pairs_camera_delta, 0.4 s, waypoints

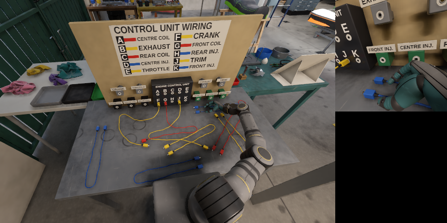R 255 -16 902, -82 41 40, -6 -75 65, 19, tips 12 17 105, 13 61 105, 6 36 62. Base. Head -8 49. Camera 706, 0 -66 -75

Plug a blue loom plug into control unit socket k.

position x=-29 y=+7 z=+8 rotation rx=+0.0 ry=-2.4 rz=-2.9 grip=+1 thumb thumb_x=+0 thumb_y=+0 thumb_z=+0 index index_x=+0 index_y=+1 index_z=+0 middle middle_x=+0 middle_y=+0 middle_z=+0 | base forward=+0 left=+0 turn_left=+0.0
